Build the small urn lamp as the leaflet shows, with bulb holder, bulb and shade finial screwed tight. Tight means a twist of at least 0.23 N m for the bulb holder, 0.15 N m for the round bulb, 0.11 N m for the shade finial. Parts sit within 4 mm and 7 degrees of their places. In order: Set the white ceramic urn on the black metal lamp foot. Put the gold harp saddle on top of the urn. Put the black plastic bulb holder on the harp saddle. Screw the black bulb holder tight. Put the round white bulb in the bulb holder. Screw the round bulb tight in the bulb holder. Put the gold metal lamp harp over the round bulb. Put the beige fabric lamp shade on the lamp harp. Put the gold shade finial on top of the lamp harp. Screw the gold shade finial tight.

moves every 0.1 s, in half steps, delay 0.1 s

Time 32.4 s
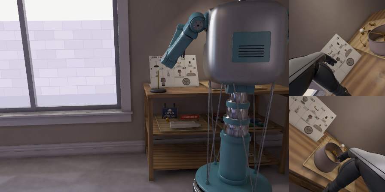C513 R654536667500600500512500599096t515488623i521606624m504606625e699533612 L571520690500600500488500401096t515512623i521394624m504394625e537523626

hold
R507494507 L497508492e488500487
R521484520500498500500 L491522479e470500468
R546482541500496500500t500501500i500497501e546476528 L485540462e460506441
R572486561500492500500t500511503i500493502m500496501e589458537 L479554446
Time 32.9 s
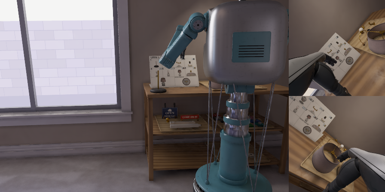C513 R658534671500600500510500599096t515488623i521605624m504606625e703531615 L569525686500600500488500401096t515512623i521394624m504394625e532523619

R595498577500490500500t500502501i500498501m500497500e600458521 L475566435
R601510582500488500500t500505501i500495500m500496500e583468503 L470574427
R601520582500488500500m500496500 L468574423
R599524582500490502500i500496500m500496500 L468572425
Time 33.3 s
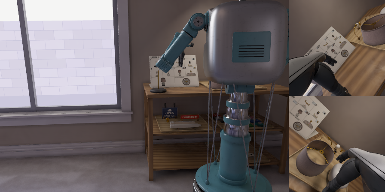C513 R678535687501600499502501600091t515494625i521598626m504601626e721524617 L563539672500600500488500401096t515512623i521394624m504394625e527527594

R599530580502490502500t500502500m500496500 L468570427
R596538574502490500500m500497500 L470570427
R578540558502492500500m500498500 L470570425
R552538540t500503501i500495501m500497500 L470568425
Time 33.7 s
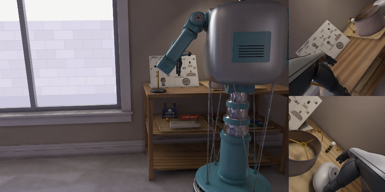C513 R698542702500600499495501600085t515497625i521596626m504597626e728519617 L557554656500600500488500401096t515512623i521394624m504394625e529525567

R527530523502498500500t500517502i500487501m500493500 L468570423
R509516511t500502500i500499500m500499500 L470572423
R502506504t500509500i500497500m500498500 L472574425
Rt500491498i500508499m500504500 L472574427
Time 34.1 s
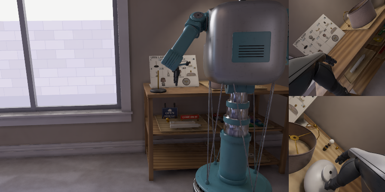C513 R701546706500600500494500600073t515505626i521591626m504594626e729519617 L551569640500600500488500401096t515512623i521394624m504394625e534516546

L472572427
L475570429
L480560438
L484544454
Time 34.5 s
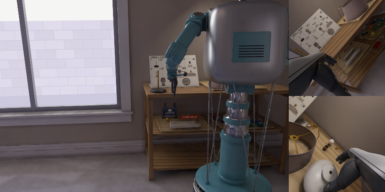C513 R701546706500600500495500600083t515498625i521596626m504597626e729519617 L545583626500600500488500401096t515512623i521394624m504394625e537507536

L490526471
hold
L500502498
hold
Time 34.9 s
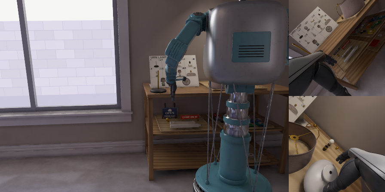C513 R701546706500600500495500600084t515498625i521596626m504597626e729519617 L544586622500600500488500401096t515512623i521394624m504394625e537505535

hold
R500510500 L500500500
R500520502
R501530504
R501532504
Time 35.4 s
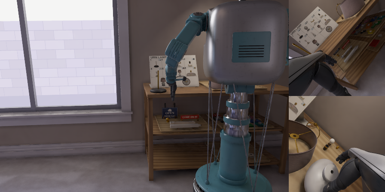C513 R701550706500600500495500600084t515498625i521596626m504597626e728520616 L544586622500600500488500401096t515512623i521394624m504394625e537506535

R500526502500500498500
R500514502
hold
R500502500
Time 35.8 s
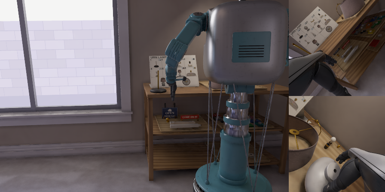C513 R702554707501600500495500600084t515498625i521596626m504597626e727521616 L544586622500600500488500401096t515512623i521394624m504394625e537506535

Rt500501500i500498500m500498500
Rt500503500i500496500m500496500
Rt500503500m500496500
Rt500503500i500496500m500495500
Rt500503500i500496500m500495500
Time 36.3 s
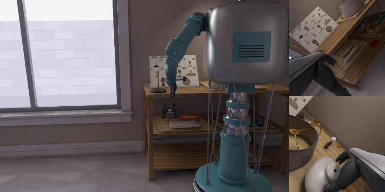C513 R701554707500600500495500600076t515501625i521592626m504592626e727521616 L544586622500600500488500401096t515512623i521394624m504394625e537506535

Rt500503500i500496500m500495500
Rt500503500i500496500m500495500
Rt500503500i500496500m500495500
Rt500503500i500496500m500495500
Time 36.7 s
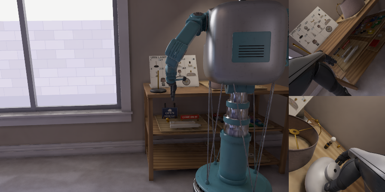C513 R701554707500600500495500600067t515504625i521586626m504586626e727521616 L544586622500600500488500401096t515512623i521394624m504394625e537506535

Rt500503500i500496500m500495500
Rt500503500i500496500m500495500
Rt500503500i500496500m500495500
Rt500503500i500495500m500495500
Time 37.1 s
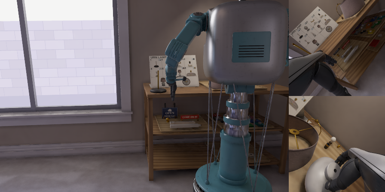C513 R702554707500600500495500600058t515508625i521582626m504580626e727521616 L544586622500600500488500401096t515512623i521394624m504394625e537506535

Rt500503500i500495500m500494500
Rt500503500i500495500m500494500
Rt500504500i500494500m500498500
Rt500504500i500500499m500500499
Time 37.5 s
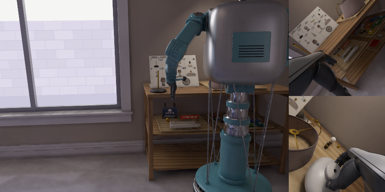C513 R701554707501600500495500600050t515512625i521577625m504576626e727521616 L544586622500600500488500401096t515512623i521394624m504394625e537506535

Rt500506499i500495499m500496499
Rt501521497i500485497m500490497
Rt502535492i499475494m500485496
Rt503539489i499473492m500484495
Rt503541488i499472492m501483495
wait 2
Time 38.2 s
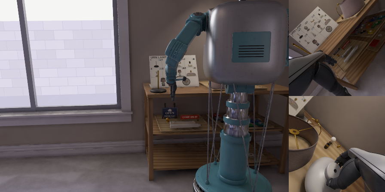C513 R701554707500600500495500600045t516514625i522574625m504573625e727521616 L544586622500600500488500401096t515512623i521394624m504394625e537506535

hold
Rt502534491i498477494m500485496
R500498500t502529493i498480495m500487496
R500492498
R500478498
R500454500t502534492i498478494m501486496
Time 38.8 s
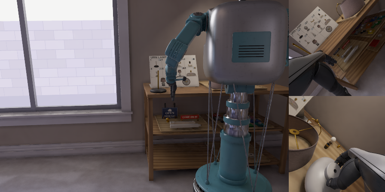C513 R701553706501600499495501600046t516513624i522574625m504573626e728521616 L544586622500600500488500401096t515512623i521394624m504394625e537506535

R498432502t503538490i498476493m501485495
R498416502t503542488i499473492m501484495
R500410500i499473492
R500410500
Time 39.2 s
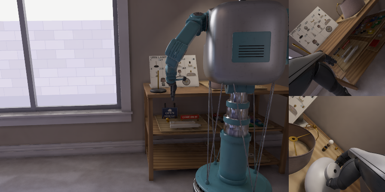C513 R701539706500600500495500600045t516513625i522574625m504573626e729516620 L544586622500600500488500401096t515512623i521394624m504394625e537506535

R500412500
R500412500
R500414500
R498416502
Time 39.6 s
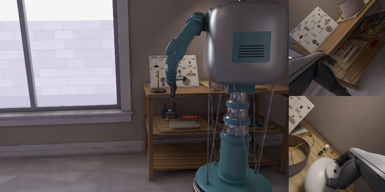C513 R701522706500600500495500600045t516513625i521574625m504573626e729509627 L544586622500600500488500401096t515512623i521394624m504394625e537506535

R500426502
R500444500
R502466500
R500484500
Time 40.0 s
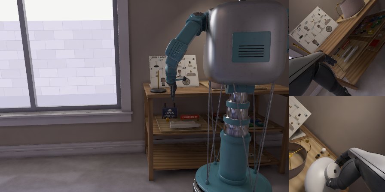C513 R701509707501600500494500600045t516513625i521574625m504573626e729503631 L544586622500600500488500401096t515512623i521394624m504394625e537506535

hold
hold
hold
B500500503
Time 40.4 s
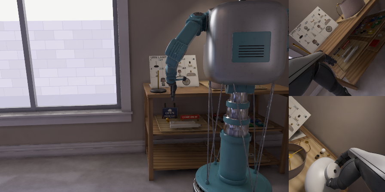C513 R701508707500600500495500600045t516513625i521574625m504573626e729503631 L544586622500600500488500401096t515512623i521394624m504394625e537506535

B502500510
B504500521
B505500532
B506500543
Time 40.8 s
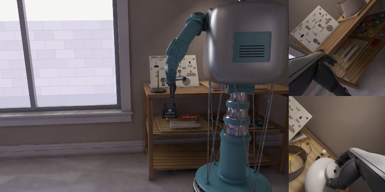C513 R695508711500600500490500600045t516513625i521574625m504573626e725503638 L542586619500600500492500400096t515512623i521394624m504394625e539506530

B508500552
B510499560
B511499567
B511500572
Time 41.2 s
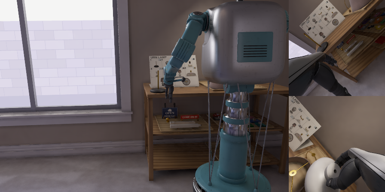C513 R671508723501600500474500597045t516513625i521573625m504573626e712503658 L535586608500600500509500400096t515512623i521394624m504394625e547505519

B512501576
B512500578
B512500578
B512500576
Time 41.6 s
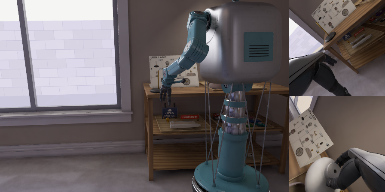C513 R634508733501600500452500588045t516513625i521573625m504573626e688503679 L528586589500600500532500405096t515512623i521394624m504394625e561505505

B512500574
B511500570
B510500563
B508500555
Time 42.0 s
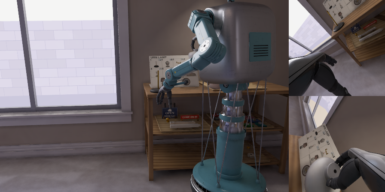C513 R598508735501600500434500575045t516513625i521573625m504573626e663503693 L526586571500600500552500415096t515512623i521394624m504394625e576505497

B507500547
B506500538
B504500527
B502500516
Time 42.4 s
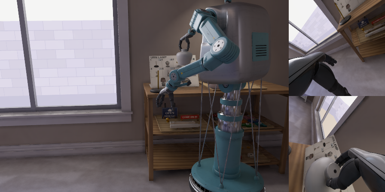C513 R576508732501600500425500566045t516513625i521573625m504573626e648503699 L527586560500600500563500422096t515512623i521394624m504394625e585505493

hold
hold
hold
hold
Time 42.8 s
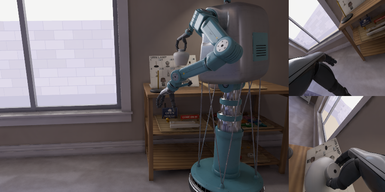C513 R573508731501600500423500564045t516513625i521573625m504573626e647503699 L527586558500600500564500423096t515512623i521394624m504394625e586506493

hold
R491482489
R477468479500498500500
R454460458500494502500
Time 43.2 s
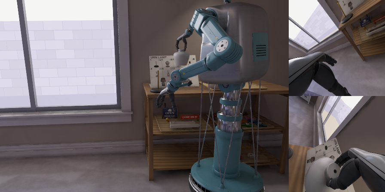C513 R572506730500600500423500564045t516513625i521573625m504573626e645501699 L527586558500600500564500423096t515512623i521394624m504394625e586506493

R434460440500492500500
R422464429500492500500
R420470428500490500500
R418478424500490500500e444464487
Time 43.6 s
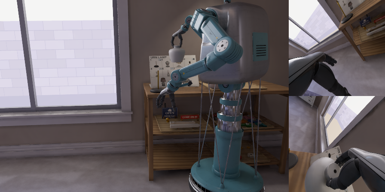C513 R558499717500600500420500560045t516513625i521573625m504573626e631496696 L527586558500600500564500423096t515512623i521394624m504394625e586506493

R417484422500490502500e455450494
R417490420500490502500e459444493
R415496420498490500500e454446488
R415504420498490500500e444460473
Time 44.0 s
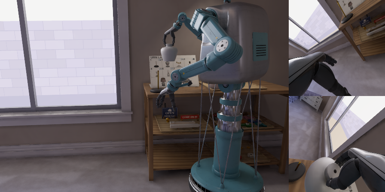C513 R541497701500600501416500554045t516513625i521573625m504573626e621486694 L527586558500600500564500423096t515512623i521394624m504394625e586506493

R415514422500490502500e440480455
R424528427500490502500e447494452
R435544434500492502500e461494465
R458548457e482494484
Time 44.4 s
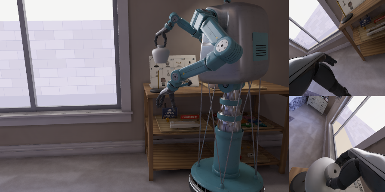C513 R524502685501600500412500548045t516513625i521573625m504573626e610483685 L527586558500600500564500423096t515512623i521394624m504394625e586506493

R479540480498498502500e498494498
R495522495e505496505
R500508500e505494505
R500500500e502494504
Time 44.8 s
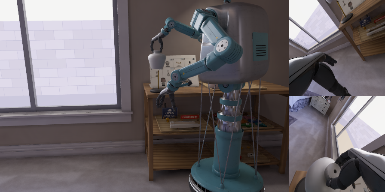C513 R519509681500600500412500547045t516513625i521573625m504573626e610482685 L527586558500600500564500423096t515512623i521394624m504394625e586506493

R500498500500500500500
hold
hold
R511496509
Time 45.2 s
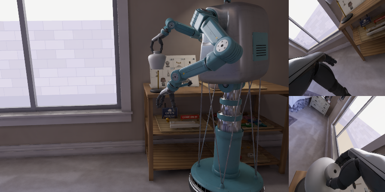C513 R519510681500600500411500547045t516513625i521573625m504573626e610481685 L527586558500600500564500423096t515512623i521394624m504394625e586505493

R520498514
R516500512
R507500505
hold
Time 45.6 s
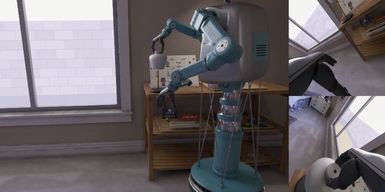C513 R522510683499600500411500547045t516513625i521573625m504573626e612482688 L527586558500600500564500423096t515512623i521394624m504394625e586505493

hold
hold
hold
hold
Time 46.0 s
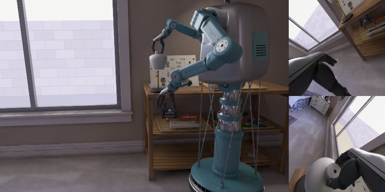C513 R522510683500600500411500547045t516513625i521573625m504573626e612482688 L527586558500600500564500423096t515512623i521394624m504394625e586505493

R500502500
R500508500
R500522500
R500532502
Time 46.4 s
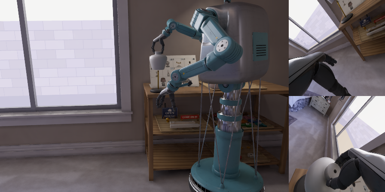C513 R522512683500600500411500547045t516513625i521573625m504573626e613484687 L527586558500600500564500423096t515512623i521394624m504394625e586505493

R502550502
R502564502
R502578500
R500586502
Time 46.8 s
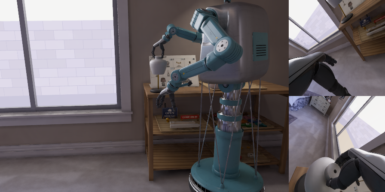C513 R522524684500600500411500547045t516513625i521573625m504573626e615491687 L527586558500600500564500423096t515512623i521394624m504394625e586505493

R500590500e509538491
R500590500e507534489
R500576502
R502558502
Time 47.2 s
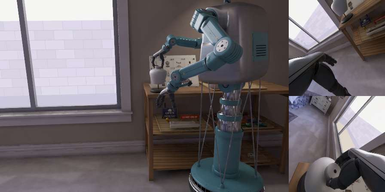C513 R522543683500600500411500546045t516513625i521573625m504573626e616499684 L527586558500600500564500423096t515512623i521394624m504394625e586506493

R502534502
R502516502t501542487
hold
hold
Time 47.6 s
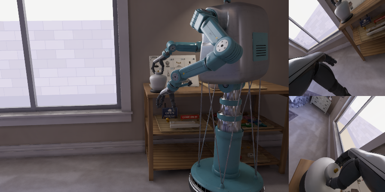C513 R522550683499600500411500546045t516513625i521573625m504573626e616501683 L527586558500600500564500423096t515512623i521394624m504394625e586506493

R501502504t500522496i499487497m500492497
Rt500499500i500499500m500499500
Ri500501500m500501500
Rt500499500i500502500m500502500
Rt500499500i500502500m500502500
Rt500499500i500502500m500503500
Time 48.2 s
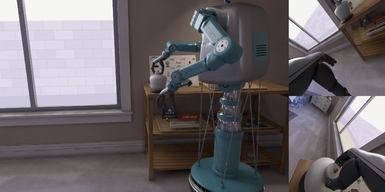C513 R522550684500600500411500547050t517510625i521576626m504574626e616501683 L527586558500600500564500423096t515512623i521394624m504394625e586506493

Rt499495500i500508500m500509500
Rt499491499i500514499m500514499
Rt499489500i500516500m500516500
Rt499493500m500511500
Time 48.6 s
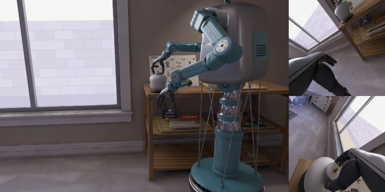C513 R522550684500600500412500547068t516503624i521587625m504586626e616501683 L527586558500600500564500423096t515512623i521394624m504394625e586506493

Rm500506500
Rt500501500
Rt500501500
hold
R502500498
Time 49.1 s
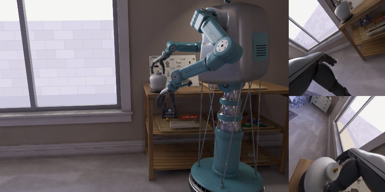C513 R522550684500600500411500547081t515499624i522595626m504595626e616501683 L527586558500600500564500423096t515512623i521394624m504394625e586506493

hold
R502496500
R500486502
R500470502
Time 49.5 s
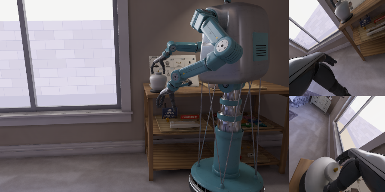C513 R522549684500600500412500547081t515499624i522595626m504595626e617501683 L527586558500600500564500423096t515512623i521394624m504394625e586506493

R500456500
R500456500
R500464500
R500480500500500498500
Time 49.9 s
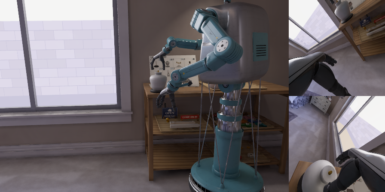C513 R522541684499600500411500547081t515499624i522595626m504595626e616498685 L527586558500600500564500423096t515512623i521394624m504394625e586506493

hold
R500498500
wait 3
Rt500499500i500501500
Rt500495500i501505500m501504500
Rt500492499i502507500m502508500
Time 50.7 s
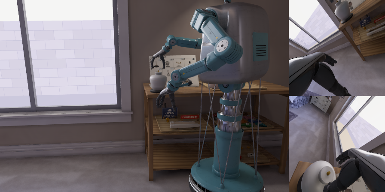C513 R522539684500600500411500547082t515498624i522596626m504595626e616497685 L527586558500600500564500423096t515512623i521394624m504394625e586506493

Rt500491499i502506500m502510500
Rt500493499i501506499m502508500
hold
hold
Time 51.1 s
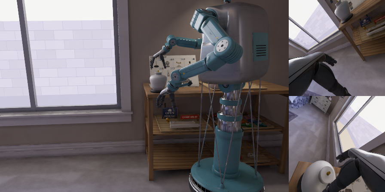C513 R522539684500600500411500547096t515488623i524604625m506605626e616497685 L527586558500600500564500423096t515512623i521394624m504394625e586506493

hold
hold
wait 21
R511484507t500501500i500499500m500499499
R526468515t500505501i500495501m500497499
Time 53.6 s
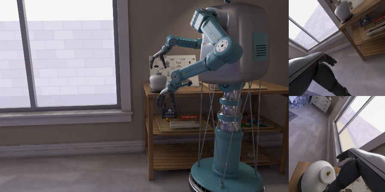C513 R523538684500600500411500546096t515488623i524605624m507606626e617497686 L527586558500600500564500423096t515512623i521394624m504394625e586506493

R559464533500506500500m500495499e550492546
R589470547500514500500t500509502i500495501m500498500e576498557
R612480556500520500500t500521503i500489502m500492501e596506556
R622490557500524500500t500506500i500495500m500494500e605510549
